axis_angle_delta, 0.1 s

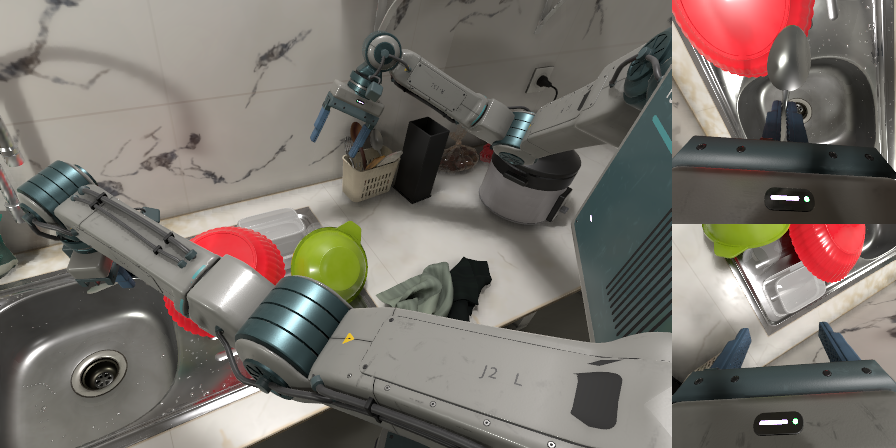R 546 -410 1047, 28 34 -90, 83 38 40, 86. L 765 12 964, -3 -20 -98, -39 91 -18, 6. Camera 344 347 1523, 17 -72 -67, -95 -31 9

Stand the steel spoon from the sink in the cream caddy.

right position: 2.8 2.8 -0.6; rotation: 0.63 0.21 -0.75 10.0; gripper: 8.2
left position: -0.8 -0.7 0.8; rotation: -0.18 0.41 0.89 9.0; gripper: 0.5
